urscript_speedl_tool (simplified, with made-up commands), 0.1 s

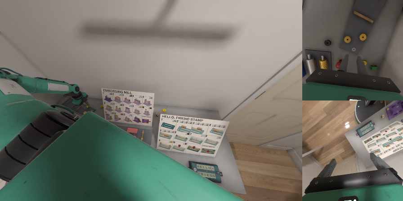R 530 330 37, 0 100 0, -88 0 48, 110. L -566 723 511, 1 100 0, 20 0 98, 27. Base. Head 29 52. Camera 825, 0 79 62, 100 0 0

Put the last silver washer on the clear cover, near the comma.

right: speedl(in_tool([0.000, 0.000, 0.000, 0.00, 0.00, 0.00]), a=5)
right: rq_move(0)
left: speedl(in_tool([-0.001, 0.010, 0.108, 0.00, 0.00, 0.00]), a=5)
left: rq_move(193)
set_base([0.000, 0.000, 0.00])
set_head([0.00, 0.00])
